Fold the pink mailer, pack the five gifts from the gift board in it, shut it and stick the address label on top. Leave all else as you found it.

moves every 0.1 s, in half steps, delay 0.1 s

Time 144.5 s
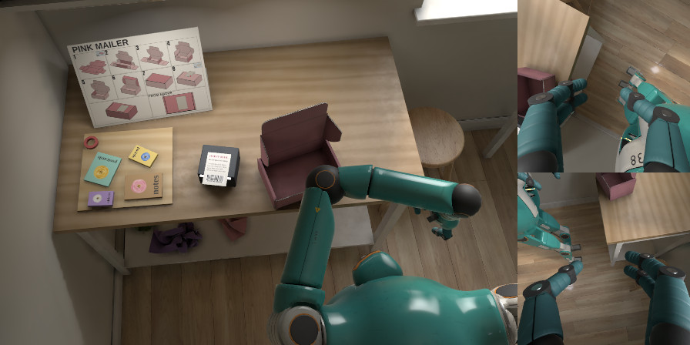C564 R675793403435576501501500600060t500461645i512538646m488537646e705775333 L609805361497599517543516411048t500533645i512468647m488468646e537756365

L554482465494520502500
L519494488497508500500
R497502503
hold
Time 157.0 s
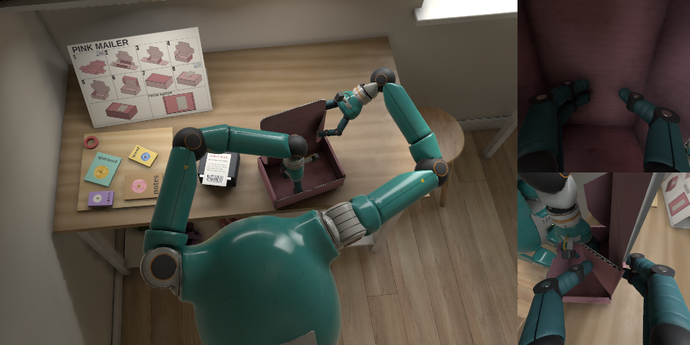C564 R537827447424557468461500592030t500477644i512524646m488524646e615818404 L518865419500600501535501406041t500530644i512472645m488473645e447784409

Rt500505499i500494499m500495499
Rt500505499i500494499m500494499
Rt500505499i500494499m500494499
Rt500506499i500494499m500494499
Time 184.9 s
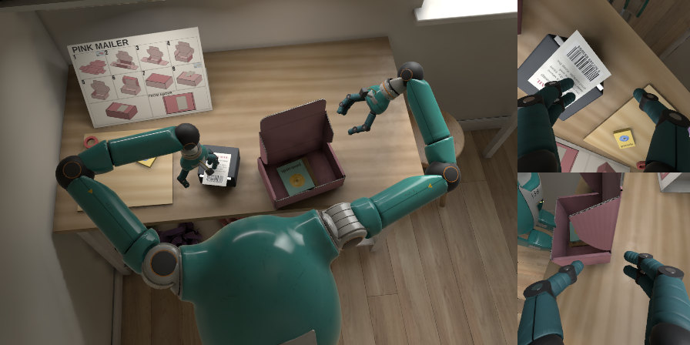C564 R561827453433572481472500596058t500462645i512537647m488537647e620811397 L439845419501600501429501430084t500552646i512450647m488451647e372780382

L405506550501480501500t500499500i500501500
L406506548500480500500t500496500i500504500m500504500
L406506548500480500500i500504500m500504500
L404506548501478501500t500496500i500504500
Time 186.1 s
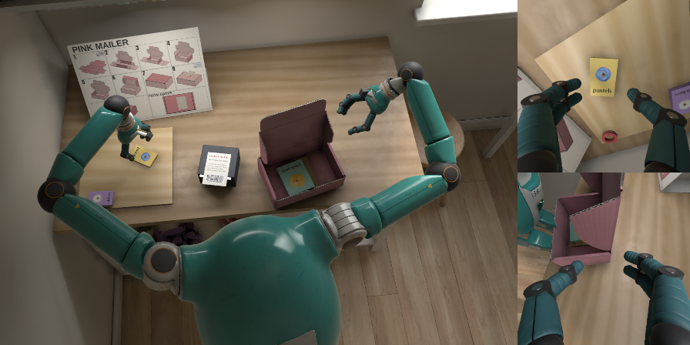C564 R561827453433572481472500596058t500462645i512537647m488537647e620811397 L393848443501600502457502410065t500543645i512460647m488460647e365785373

L500500500
L500522500
L499562501
L497580500t500499500i500501500m500501500
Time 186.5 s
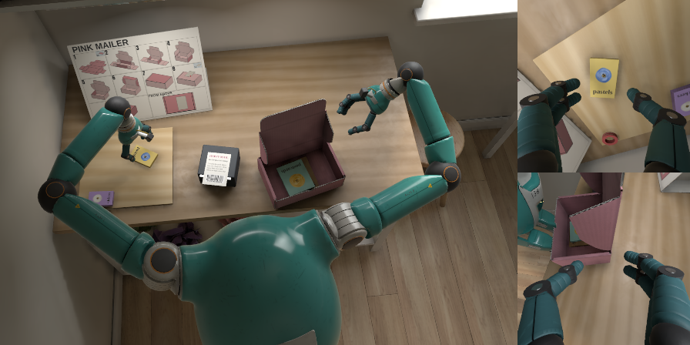C564 R561827453433572481472500596058t500462645i512537647m488537647e620811397 L393854443501600502457502410067t500543645i512458647m488459647e364788374

L499562501t500495500i500504500m500504500e501520507
L500536503t500499500i500501500m500501500
L500518500t500495500i500504500m500504500
L500508500t500499500i500501500m500501500
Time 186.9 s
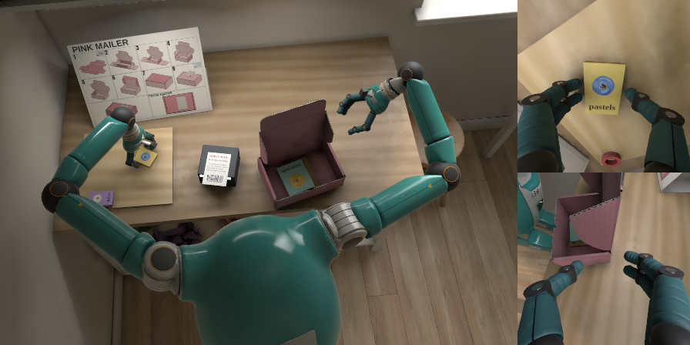C564 R561827453433572481472500596058t500462645i512537647m488537647e620811397 L393864443501600501457502410062t500540645i512461647m488461647e364791375

L500504500t500496500i500503500m500503500
Lt500493499i500505499m500505499
Lt500490499i500506499m500507499
Lt500490498i500507499m500507499
Lt500491499i500506500m500506500
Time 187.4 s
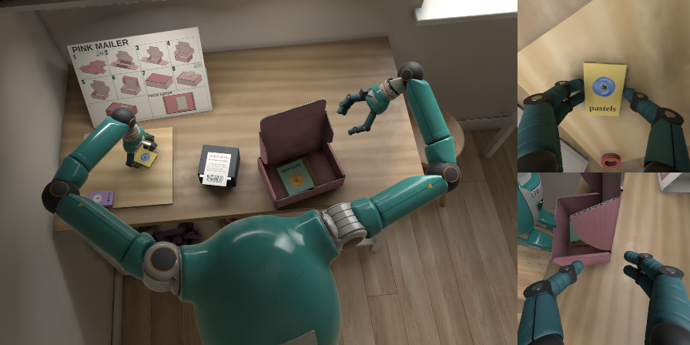C564 R561827453433572481472500596058t500462645i512537647m488537647e620811397 L393864443500600501457501410052t500535645i512466646m488466646e364791375

Lt500491499i500506500m500506500
Lt500491499m500506499
Lt500490499i500506499m500506499
hold
Lm500506499
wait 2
L501494501
L503482500
L510446496500504500500
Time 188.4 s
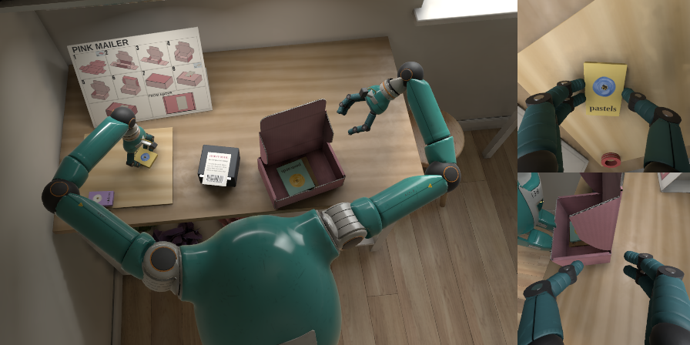C564 R560827453433572481472500596058t500462645i512537647m488537647e620811397 L393862443501600501457502410051t500534645i512467646m488467646e364791375

L522418489500510500500
L547422477500518500500
L569444466500522500500e507470499
L582468460500522500500e510476505
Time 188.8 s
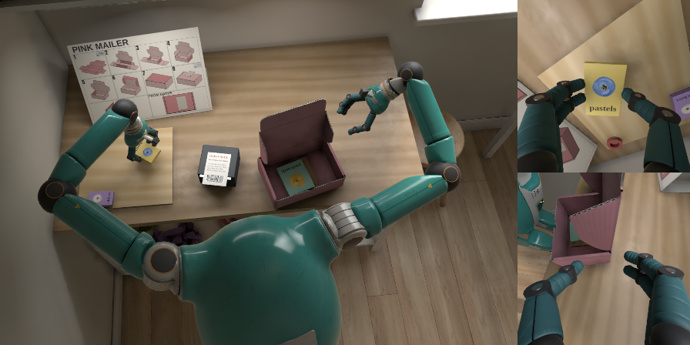C564 R561827453433572481472500596058t500462645i512537647m488537647e620811397 L402847439501600502447502415051t500534645i512467646m488467646e365784373

L591484454499522499500e513482512
L594494452499520499500
L592496453499518501500
L594496452500518500500
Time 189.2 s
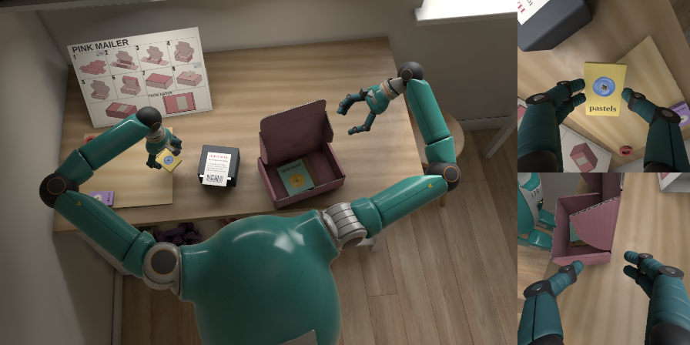C564 R560827453433572481472500596058t500462645i512537647m488537647e620811397 L423844428500600501434501425051t500534645i512467646m488467646e368781377

L594496452499518499500
L595496450499518499500
L594496452499518499500e541484541
L591496452499518499500
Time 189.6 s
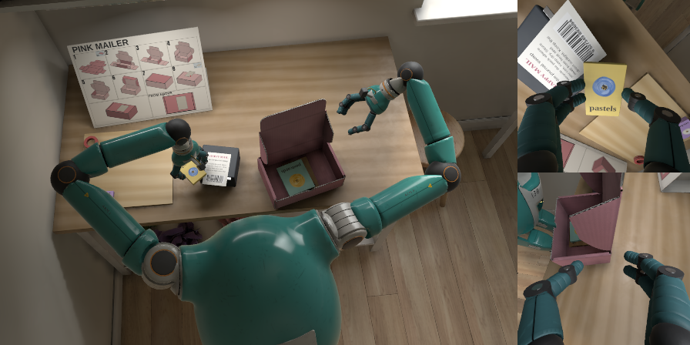C564 R560827453433572481472500596058t500462645i512537647m488537647e620811397 L443844417501600501425501434051t500534645i512467646m488467646e376779385

L589494453500518500500
L592496453500518500500
L595496453499518499500
L596496455497518500500e585484548
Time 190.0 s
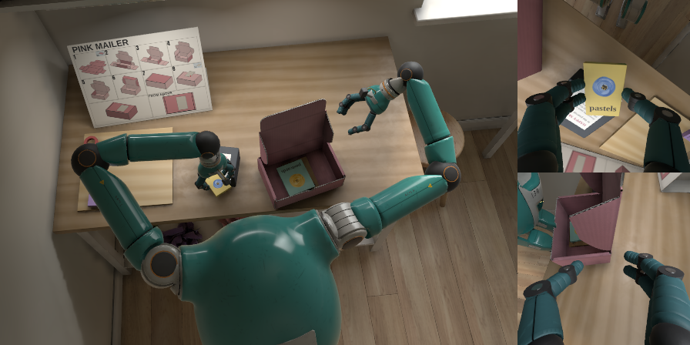C564 R561827453433572481472500596058t500462645i512537647m488537647e620811397 L464843407501600501416501445051t500534645i512467646m488467646e390776396

L597496459500518500500e592482544
L601498475500516500500e597488540
L601498490499514499500e600496534
L599500509499512499500e596502527
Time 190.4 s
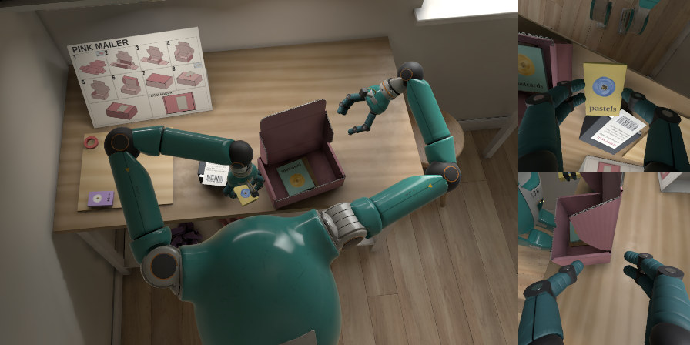C564 R561827453433572481472500596058t500462645i512537647m488537647e620810397 L486842401500600500410500456051t500534645i512467646m488467646e412773405

L598500526501510499500
L597500540501508499500
L592500547500506500500
L590500551500506500500
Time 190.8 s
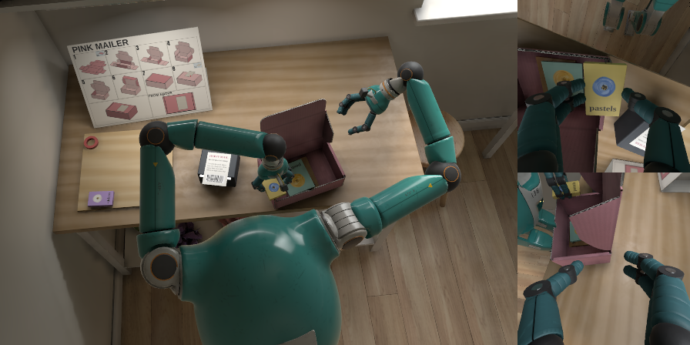C564 R561827453433572481472500596058t500462645i512537647m488537647e620810397 L507842409500600500408500462051t500534645i512467646m488467646e433776408

L589504552501506499500e588512497
L575522554
L552546553501502499500
L527574543
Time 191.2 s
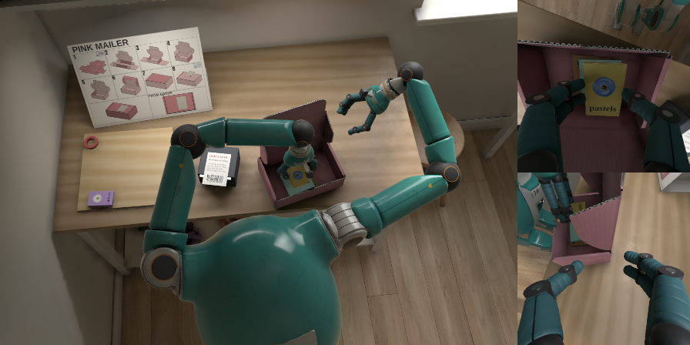C564 R561827453433572481472500596058t500462645i512537647m488537647e620811397 L523847420500600499406499465051t500534645i512466646m488467646e450781408

L507588526
L499564511
L500530503
L500510500
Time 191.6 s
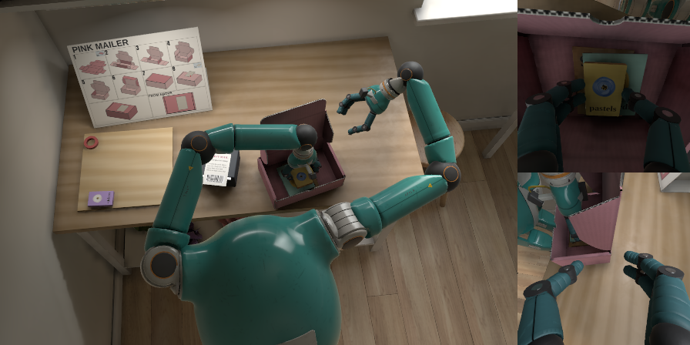C564 R561827453433572481472500596058t500462645i512537647m488537647e620811397 L524861423500600500406500465051t500534645i512466646m488467646e452790409

Lt500493499i500505500m500505500
Lt500498500i500502500m500502500
Lt500501500i500499500m500499500
Lt500502500i500498500m500498500
Lt500503500i500497500m500497500
Lt500504500i500496500m500496500
Lt500505500i500495500m500495500
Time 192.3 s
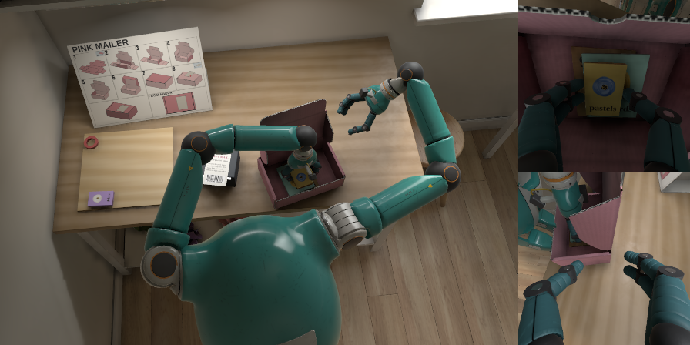C564 R561827453433572481472500596058t500462645i512537647m488537647e620811397 L524861424500600500406500465056t500537646i512464647m488464647e452790410

hold
hold
hold
L499494499
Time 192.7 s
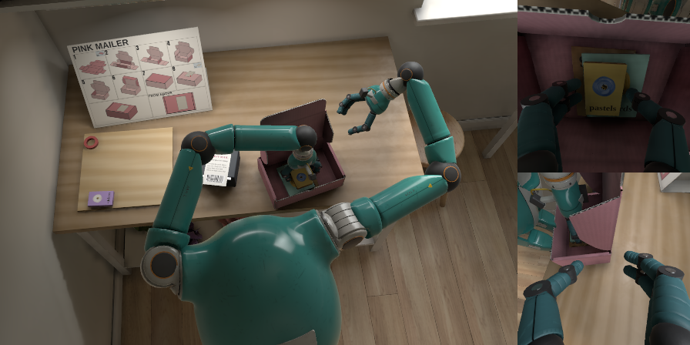C564 R561827453433572481472500596058t500462645i512537647m488537647e620811397 L524861423500600500406500465064t500541646i512460646m488460646e452790409

L500456494e497468497
L498418489e492446491
L485414471
L466430455500498500500
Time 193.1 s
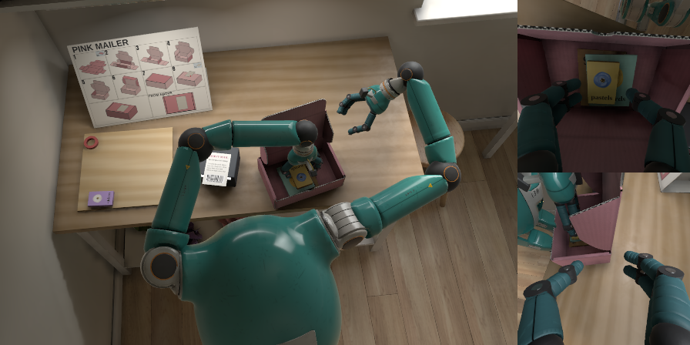C564 R561827453433572481472499596058t500462645i512537647m488537647e620810397 L523847420500600501406501465064t500541645i512460646m488460646e449781408

L438460448500494500500
L417484445499492499500e415472501
L407498446497492500500
L407500449499492501500
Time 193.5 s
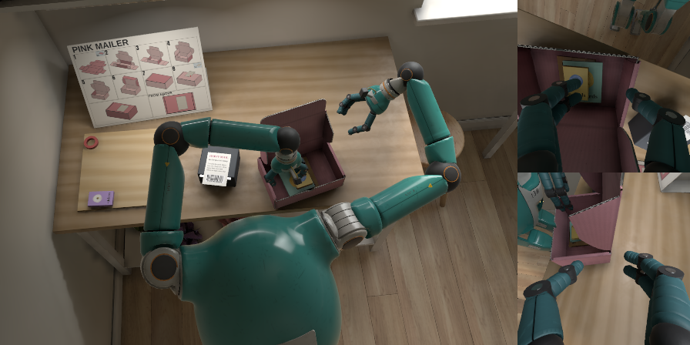C564 R561827453433572481472500596058t500462645i512537647m488537647e620811397 L507842408501600501408501460064t500541645i512460646m488460646e432775408

L408502453499490501500
L405504459499488501500e410490483
L400504469499486501500e407492476
L397504474499482501500e400496469
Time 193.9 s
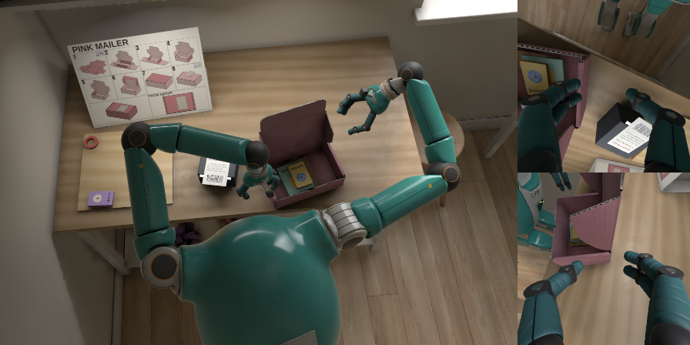C564 R561827453433572481472500596058t500462645i512537647m488537647e620811397 L486842400501600501412501452064t500541645i512460646m488460646e411772404

L396506485499478501500e399502461
L397506495499476501500e399504453
L395506502499474501500e399508443
L395504505499472501500e401510433
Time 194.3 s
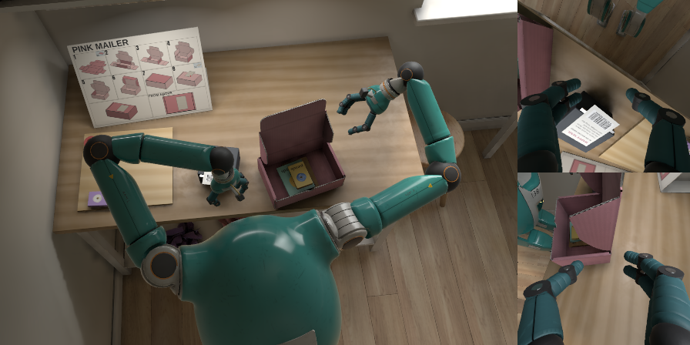C564 R561827453433572481472500596058t500462645i512537647m488537647e620811397 L463843398501600501422501437064t500541645i512460646m488460646e388773394

L396504507499472501500e404512425
L396504507500472500500e414512416
L396506507500472500500e426512411
L398504508501472501500
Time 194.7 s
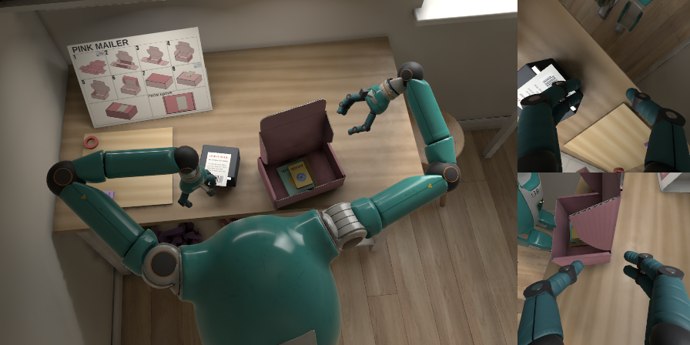C564 R561827453433572481472500596058t500462645i512537647m488537647e620811397 L440844399501600501437502422064t500541645i512460646m488460646e369776375

L398504508500472503500
L395506505499472501500
L393506506500472500500
L393506506501472501500
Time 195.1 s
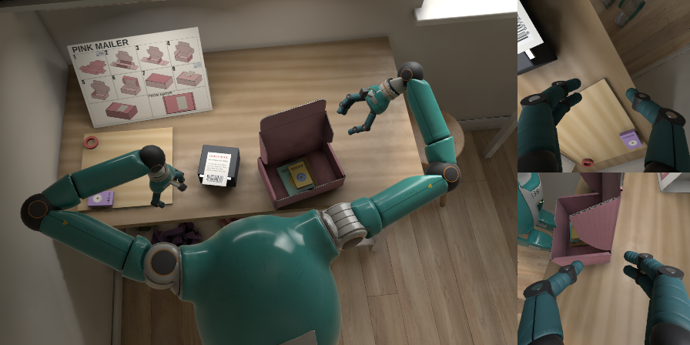C564 R561827453433572481472500596058t500462645i512537647m488537647e620811397 L417845400501600501456501410064t500541645i512460646m488460646e358780354

L396506507501472501500
L395504508500472500500
L398504508500474500500
L398504508500472503500
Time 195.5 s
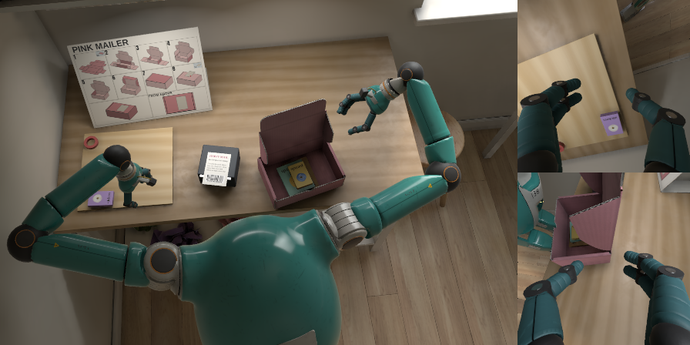C564 R561827453433572481472500596058t500462645i512537647m488537647e620811397 L393846402501600501475502403064t500541645i512460646m488460646e354782338

L398506508500472503500
L398506508501472501500
L396506507500472500500
L403504506500474500500
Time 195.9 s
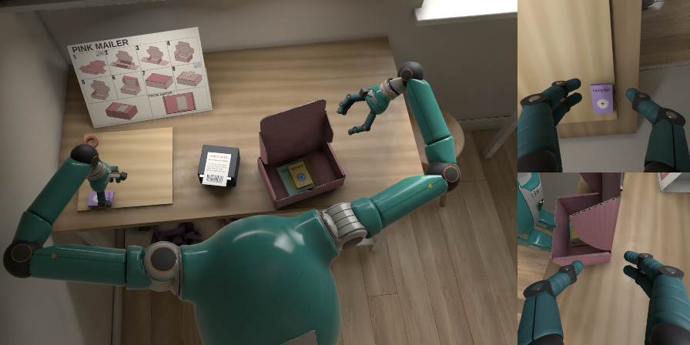C564 R561827453433572481472500596058t500462645i512537647m488537647e620811397 L371848404501600501497501400064t500541645i512460646m488460646e354783330

L442502504501484501500
L480500502
hold
hold
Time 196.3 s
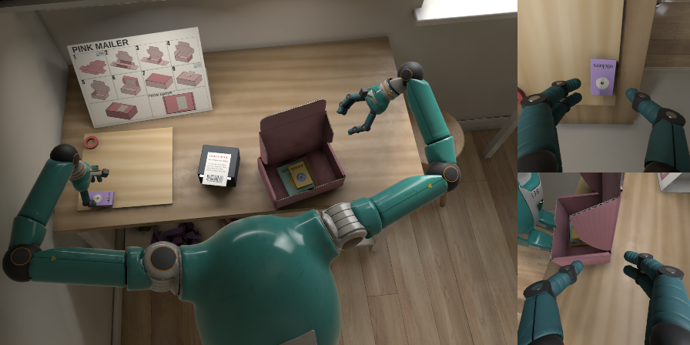C564 R561827453433572481472500596058t500462645i512537647m488537647e620811397 L363848404500600502504502400064t500541645i512460646m488460646e354783329

L501542501
L500580503500502500500t500496500i500504500m500504500
L500576500t500497500i500502500m500502500
L500550500t500493500i500505500m500505500
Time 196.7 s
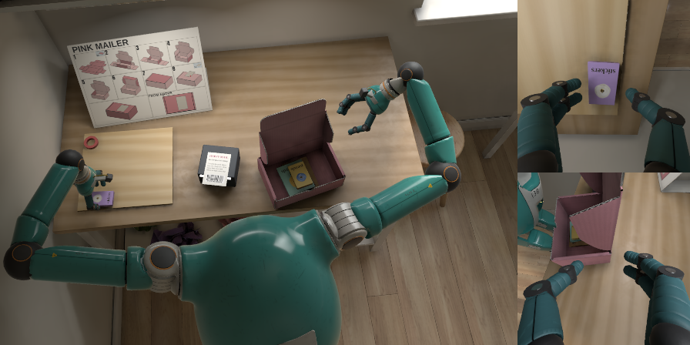C564 R560827453433572481472500596058t500462645i512537647m488537647e620811397 L363861404500600501503501400060t500539646i512462647m488462647e353785331

L500526500t500499500i500501500m500501500
L500512500t500496500i500504500m500504500
L500504500t500501500i500501500m500501500
Lt500500499i500501500m500501500
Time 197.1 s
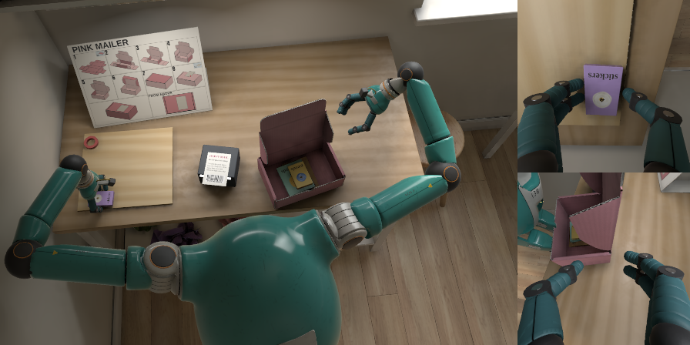C564 R561827453433572481472500596058t500462645i512537647m488537647e620811397 L363864404500600502503502400055t500536645i512464647m488464647e353785332

Lt500496500i500504500m500504500
Li500505500m500505500
Lt500495500i500505500
Lt500495500i500505500m500505500
Lt500501500i500501500m500505500
Lt500498500i500502500m500502500
Lt500494499i500504499m500504499
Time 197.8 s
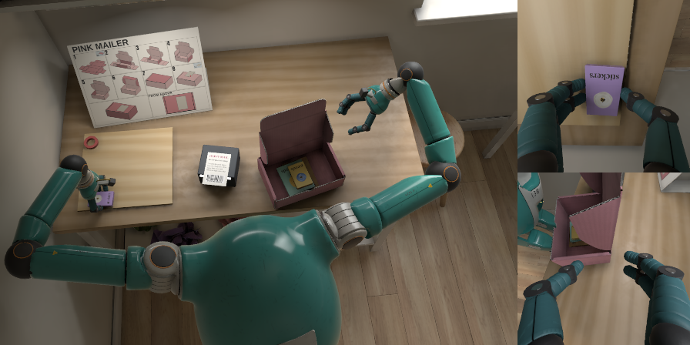C564 R561827453433572481472500596058t500462645i512537647m488537647e620811397 L363864404500600502503502400047t500532646i512468647m488468647e353785332

Lt500490498i500507499m500506499
hold
L500502500t500491498i500508499m500507499
Lm500508499
hold
Lt500491498
L500500500
L500494500
L503480500
L513448499500506500500
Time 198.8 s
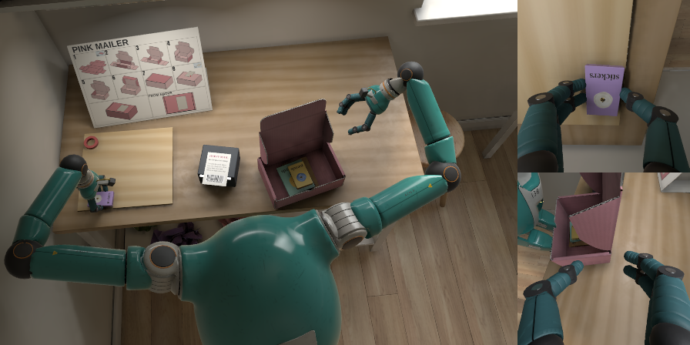C564 R560827453433572481472500596058t500462645i512537647m488537647e620811397 L363862404500600502503502400046t500531645i512468647m488468647e353785332

L528422499500514500500
L557428498499524501500
L582448496499530501500
L598468496500532500500
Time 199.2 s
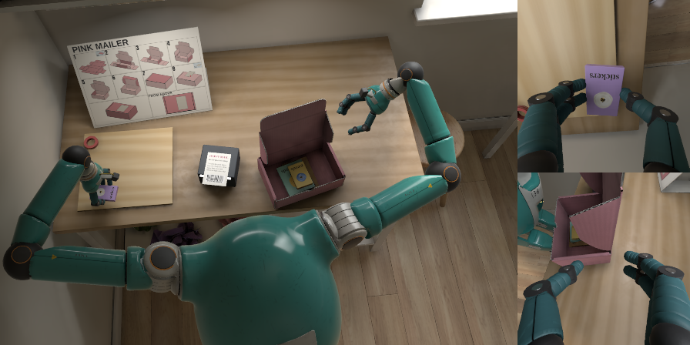C564 R561827453433572481472500596058t500462645i512537647m488537647e620811397 L375847404500600502486502401045t500531645i512468647m488468647e354783332

L602482495499530499500
L607492494499528499500
L609496494500528500500e505494554
L608496492500528500500
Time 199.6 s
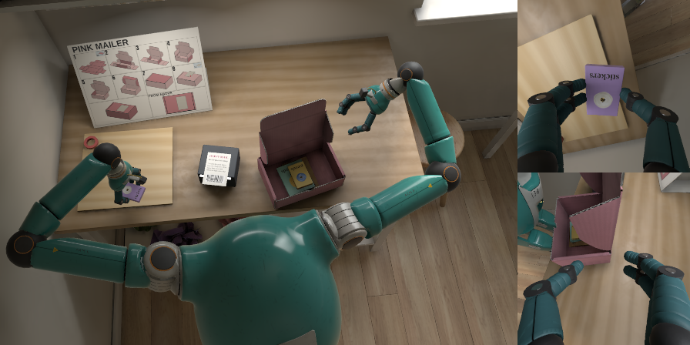C564 R560827453433572481472500596058t500462645i512537647m488537647e620811397 L398845402500600502465501406045t500531645i512468647m488468647e354782341

L607496491499526499500
L610496491499526499500
L608496492499528499500
L608498492499528499500
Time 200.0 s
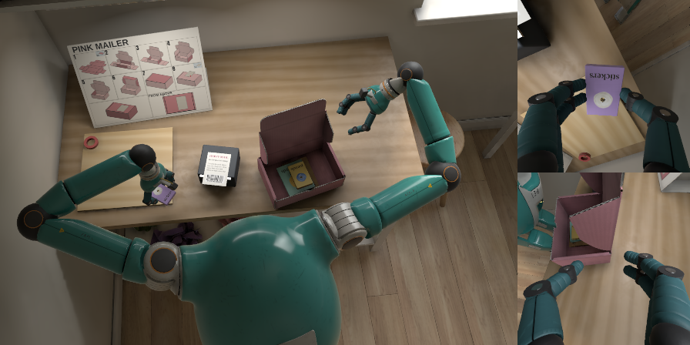C564 R560827453433572481472500596058t500462645i512537647m488537647e620811397 L422844400500600501446501416045t500531645i512468647m488468647e359782360

L608498492499526499500e551490599
L608496492500526500500e565484600
L609496494500526500500e575488599
L608498492500526497500e582492590
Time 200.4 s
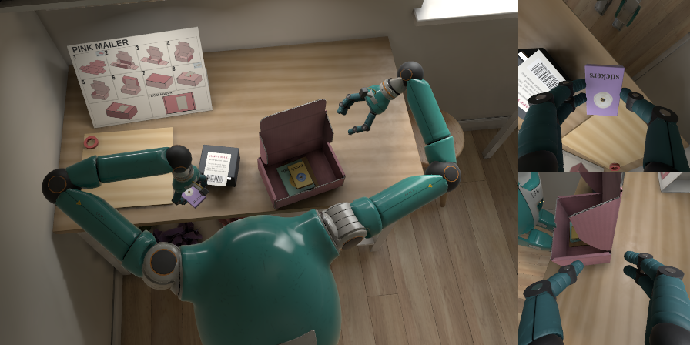C564 R561827453433572481472500596058t500462645i512537647m488537647e620810397 L446843399499600501430500428045t500531645i512468647m488468647e373779383

L605498492500526497500
L607498494499528499500
L608496495500526500500
L609496502500524500500
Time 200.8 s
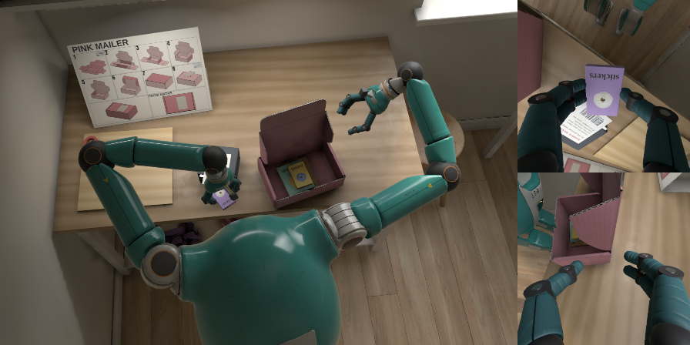C564 R560827453433572481472500596058t500462645i512537647m488537647e620810397 L470843397500600500417500444045t500531645i512468647m488468647e395778400

L607498512500522497500e605496543
L603500523500518497500
L601500533501516499500
L599500543500512500500
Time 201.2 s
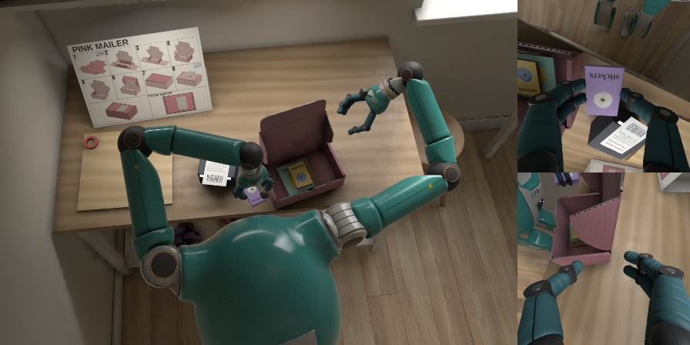C564 R560827453433572481472500596058t500462645i512537647m488537647e620810397 L493843402500600500410500457045t500531645i512468647m488468647e419778408

L599498548500510500500
L596500551501508499500e589504504
L593502554501508499500
L586512558501506499500
